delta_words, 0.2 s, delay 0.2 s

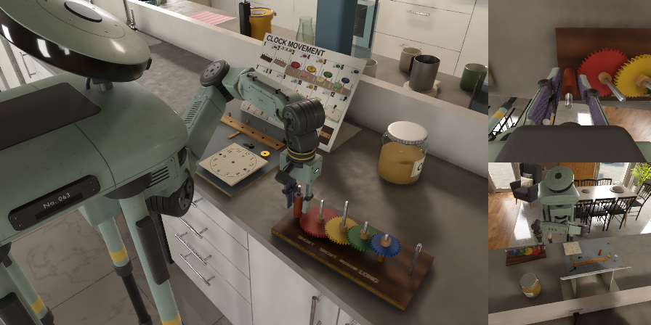R 106 651 693, 0 100 0, 75 0 -66, 31. Base. Camera 719, -3 60 80, 100 5 0

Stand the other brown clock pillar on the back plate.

R right 2 up 39 open 4 B500500500
